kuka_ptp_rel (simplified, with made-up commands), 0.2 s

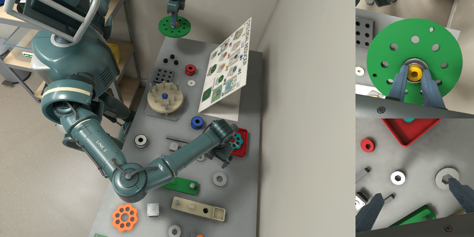R joints 95 56 -96 87 -88 88 -18, 508 -338 93, 0 0 -100, 75 -66 0, 110. L joints 125 66 -111 106 106 -96 19, 416 332 204, 0 -1 -100, 33 94 -1, 23. Torso joints 374. Base. Camera 330 -622 883, 7 50 -86, 100 -8 3

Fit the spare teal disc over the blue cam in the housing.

R: PTP_REL {A1 0.19, A2 8.51, A3 0.32, A4 6.50, A5 -0.88, A6 0.44, A7 -6.61}
L: GRIP(14.3)
